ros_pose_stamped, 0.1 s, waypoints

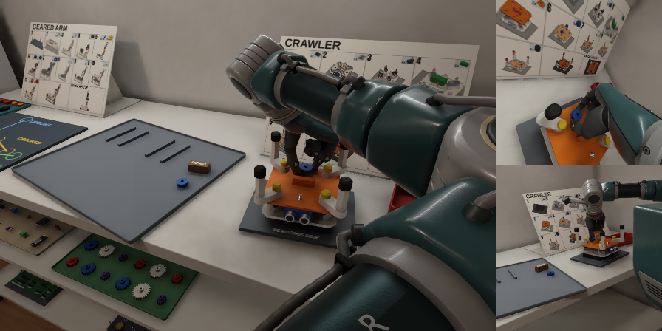R 591 17 80, 1 0 -100, 90 -44 1, 12, tips 16 28 124, 15 66 126, 6 45 63, -10 43 56, -22 42 51. Camera 171 -230 377, 62 59 -53, 68 -73 -1
pose: {position: {x: 0.5910, y: 0.0169, z: 0.0795}, orientation: {x: 0.847, y: 0.531, z: 0.001, w: 0.003}}
gripper: {position: 0.0125}
thumb: {thumb_x: 0.0161, thumb_y: 0.0282, thumb_z: 0.1245}
index: {index_x: 0.0148, index_y: 0.0658, index_z: 0.1257}
middle: {middle_x: 0.0065, middle_y: 0.0454, middle_z: 0.0626}
ring: {ring_x: -0.0099, ring_y: 0.0432, ring_z: 0.0557}
little: {little_x: -0.0217, little_y: 0.0415, little_z: 0.0506}

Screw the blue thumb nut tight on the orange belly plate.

pose: {position: {x: 0.5921, y: 0.0173, z: 0.0811}, orientation: {x: 0.600, y: 0.800, z: -0.001, w: -0.001}}
gripper: {position: 0.0159}
thumb: {thumb_x: 0.0150, thumb_y: 0.0251, thumb_z: 0.1245}
index: {index_x: 0.0148, index_y: 0.0682, index_z: 0.1255}
middle: {middle_x: 0.0065, middle_y: 0.0446, middle_z: 0.0631}
ring: {ring_x: -0.0100, ring_y: 0.0435, ring_z: 0.0556}
little: {little_x: -0.0210, little_y: 0.0407, little_z: 0.0513}
